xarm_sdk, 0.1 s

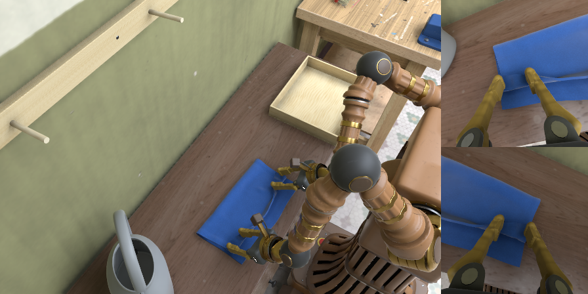R 418 133 38, 74 10 -67, 13 -99 0, 40. L 422 378 38, 74 -5 -67, -8 -100 -1, 40. Camera 237 814 1106, 30 -51 -80, -85 -53 2
right.set_servo_cartesian([417.7, 133.1, 38.2, -179.9, -48.3, 7.3])
right.set_gripper_position(343)
left.set_servo_cartesian([421.8, 378.3, 38.0, -179.3, -48.0, -5.2])
left.set_gripper_position(343)

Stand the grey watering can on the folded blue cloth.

right.set_servo_cartesian([417.1, 133.0, 55.6, -179.7, -45.7, 7.1])
right.set_gripper_position(377)
left.set_servo_cartesian([421.9, 377.4, 55.3, -179.8, -45.6, -4.8])
left.set_gripper_position(367)
